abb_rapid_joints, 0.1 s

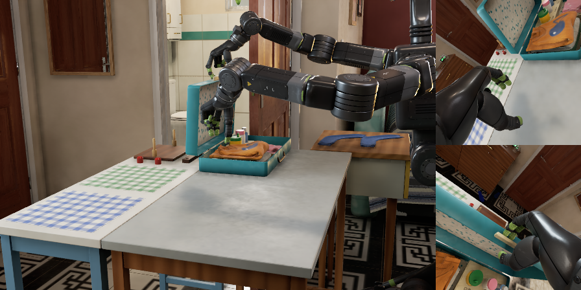R joints 104 6 -72 46 58 -78 38, 706 -54 317, 6 0 -100, 100 0 6, 31, tips 15 25 124, 23 71 125, 6 72 125, -9 40 65, -21 39 59. L joints 81 67 -68 82 106 -62 -35, 553 376 183, 8 -8 -99, -72 68 -11, 67, tips 15 -6 124, 23 -88 126, 6 -88 125, -10 -40 66, -21 -39 59. Torso joints 249. Base. Camera 92 1668 460, 33 -92 -22, -94 -34 -2
T_ROB_R: MoveAbsJ [103.8,6.1,-72.0,45.7,57.9,-77.8,38.2], vmax, fine, tool0;
T_ROB_R: g_MoveTo 31.3;
T_ROB_R: Set_thumb [15.3,25.2,124.0];
T_ROB_R: Set_index [23.5,71.2,125.3];
T_ROB_R: Set_middle [6.2,71.7,125.4];
T_ROB_R: Set_ring [-9.5,40.3,65.4];
T_ROB_R: Set_little [-21.3,39.3,59.2];
T_ROB_L: MoveAbsJ [81.4,67.1,-67.7,81.6,106.5,-62.4,-34.5], vmax, fine, tool0;
T_ROB_L: g_MoveTo 66.8;
T_ROB_L: Set_thumb [15.3,-5.9,124.4];
T_ROB_L: Set_index [23.5,-87.6,125.6];
T_ROB_L: Set_middle [6.5,-87.8,125.4];
T_ROB_L: Set_ring [-10.0,-39.9,66.0];
T_ROB_L: Set_little [-21.4,-38.5,59.1];
Set_torso [249.2];
Set_base [0.0,0.0,0.0];

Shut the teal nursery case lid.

T_ROB_R: MoveAbsJ [103.1,8.4,-72.4,51.0,56.6,-77.6,41.1], vmax, fine, tool0;
T_ROB_R: g_MoveTo 20.2;
T_ROB_R: Set_thumb [15.3,28.6,123.9];
T_ROB_R: Set_index [23.5,67.6,124.8];
T_ROB_R: Set_middle [6.2,67.4,124.7];
T_ROB_R: Set_ring [-9.5,40.3,63.9];
T_ROB_R: Set_little [-20.9,39.3,58.1];
T_ROB_L: g_MoveTo 66.7;
T_ROB_L: Set_thumb [15.4,-6.4,124.3];
T_ROB_L: Set_index [23.5,-87.1,125.6];
T_ROB_L: Set_middle [6.4,-87.3,125.4];
T_ROB_L: Set_ring [-10.1,-39.8,66.0];
T_ROB_L: Set_little [-20.6,-38.7,58.8];
Set_base [-0.2,-0.1,0.0];
